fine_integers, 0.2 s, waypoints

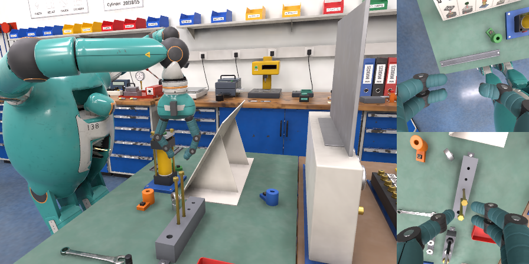R 577 -248 227, 0 0 -100, 96 26 0, 24, tips 0 -21 145, 12 20 146, -12 20 147. L 331 277 306, 0 0 -100, -25 -97 0, 41, tips 0 30 129, 12 -28 130, -12 -28 130. Base. Camera 850 -850 457, -33 91 -26, 94 33 -4
57660,-24764,22734,-19047,-24943,-27,2384,0,-2099,14538,1152,1986,14624,-1152,2005,14683,33072,27721,30582,-31161,3962,22,4088,0,2960,12905,1151,-2834,13047,-1152,-2841,13034,0,0,0

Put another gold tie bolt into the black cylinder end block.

57691,-24676,22722,-19105,-24973,-33,2393,0,-2135,14540,1152,2072,14619,-1151,2039,14680,33064,27741,30545,-31165,3962,27,4126,0,2953,12908,1151,-2843,13038,-1151,-2850,13025,-5,0,1
